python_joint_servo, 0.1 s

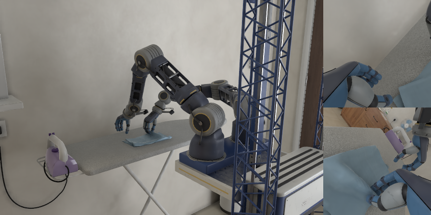R joints 34 87 78 81 -55 52 -58, 762 10 910, 5 2 -100, 0 100 2, 6, tips 13 31 104, 18 49 106, 3 49 105, -11 44 103. L joints 21 45 22 107 40 -18 -49, 793 169 944, 10 1 -99, -99 -8 -10, 36, tips 13 -15 105, 17 -63 106, 3 -64 105, -10 -64 102. Torso joints 600. Camera -619 1012 1498, 76 -60 -25, -62 -79 0
right.servo_j([0.585, 1.513, 1.369, 1.414, -0.952, 0.903, -1.007])
right.gripper.move(0.006)
right.move_thumb(0.013, 0.031, 0.104)
right.move_index(0.018, 0.049, 0.106)
right.move_middle(0.003, 0.049, 0.105)
right.move_ring(-0.011, 0.044, 0.103)
left.servo_j([0.371, 0.793, 0.392, 1.860, 0.690, -0.310, -0.864])
left.gripper.move(0.036)
left.move_thumb(0.013, -0.015, 0.105)
left.move_index(0.017, -0.063, 0.106)
left.move_middle(0.003, -0.064, 0.105)
left.move_ring(-0.010, -0.064, 0.102)
torso.move(0.600)

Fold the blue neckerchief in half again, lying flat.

right.servo_j([0.591, 1.524, 1.362, 1.406, -0.953, 0.902, -1.024])
right.gripper.move(0.004)
right.move_thumb(0.013, 0.032, 0.104)
right.move_index(0.018, 0.048, 0.106)
right.move_middle(0.003, 0.049, 0.106)
right.move_ring(-0.011, 0.043, 0.103)
left.move_index(0.017, -0.064, 0.106)
